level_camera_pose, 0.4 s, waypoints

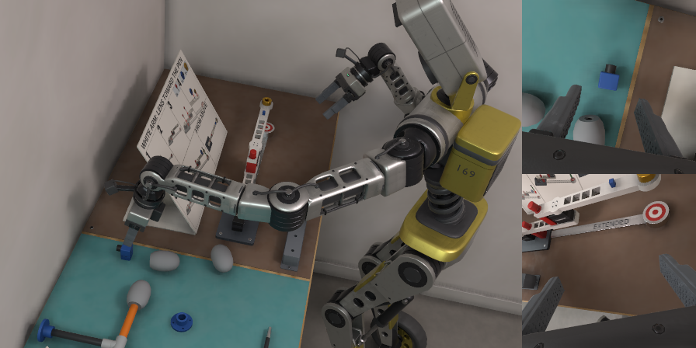R 307 1210 1602, -67 69 -26, -8 29 96, 108. L -169 1270 1139, -27 96 5, 18 0 98, 61. Base. Camera 2219, 7 68 73, 99 -10 0
R577802651433569474492529596108 L458818535473596505518500598061 B500500500

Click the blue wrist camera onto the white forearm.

L453824536473596505518500598061
